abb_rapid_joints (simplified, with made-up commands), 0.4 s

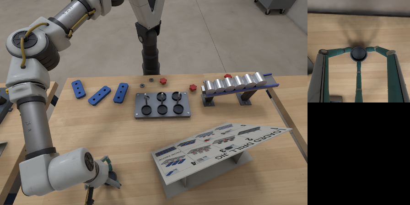R joints 71 75 -90 55 -83 72 -41, 472 -667 24, 0 0 -100, -94 -34 0, 50, tips 0 -32 198, 27 17 199, -26 16 199. Torso joints 433. Base. Camera 651 -556 679, -41 36 -84, 69 73 -3
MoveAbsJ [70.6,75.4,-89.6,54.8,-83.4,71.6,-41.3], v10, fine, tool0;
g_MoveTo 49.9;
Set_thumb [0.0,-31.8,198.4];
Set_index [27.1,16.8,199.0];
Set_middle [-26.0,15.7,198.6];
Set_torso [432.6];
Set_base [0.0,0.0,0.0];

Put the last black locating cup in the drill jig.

MoveAbsJ [75.0,77.7,-87.6,57.9,-86.3,77.3,-39.8], v150, fine, tool0;
g_MoveTo 35.0;
Set_thumb [0.0,-15.3,194.4];
Set_index [5.6,2.9,192.0];
Set_middle [-6.0,3.2,192.6];
